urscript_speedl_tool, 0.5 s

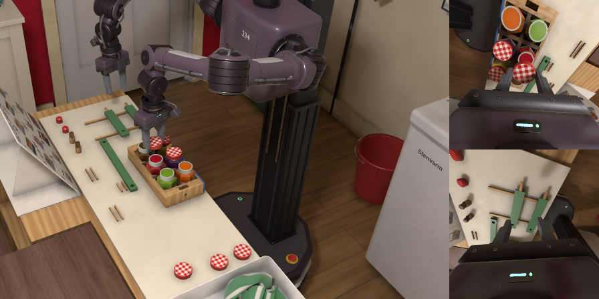R -290 1142 1665, 10 98 -15, 62 6 78, 55. L -136 1119 1367, 1 100 0, -65 0 -76, 48. Base. Camera 1280, 4 64 77, 100 -7 0

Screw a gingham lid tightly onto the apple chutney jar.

speedl(in_tool([0.001, 0.000, 0.000, 0.00, 0.00, 0.00]), a=5) # right
rq_move(127) # right
speedl(in_tool([-0.103, -0.037, 0.050, 0.01, 0.00, -1.14]), a=5) # left
rq_move(167) # left
set_base([0.000, 0.000, 0.000])
